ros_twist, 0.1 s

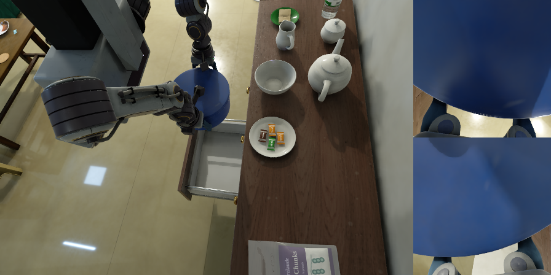R 269 -101 935, 0 22 -98, 100 0 0, 72. L 270 101 936, 0 -23 -97, -100 0 0, 72. Base. Camera 456 -445 1605, -19 41 -89, 98 15 -14

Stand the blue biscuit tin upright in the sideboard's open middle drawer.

right_twist: {linear: {x: 0.000, y: 0.000, z: 0.000}, angular: {x: 0.00, y: 0.00, z: 0.00}}
right_gripper: {position: 0.072}
left_twist: {linear: {x: 0.000, y: 0.000, z: 0.000}, angular: {x: 0.00, y: 0.00, z: 0.00}}
left_gripper: {position: 0.072}
cmd_vel: {linear: {x: -0.011, y: 0.002}, angular: {z: 0.00}}
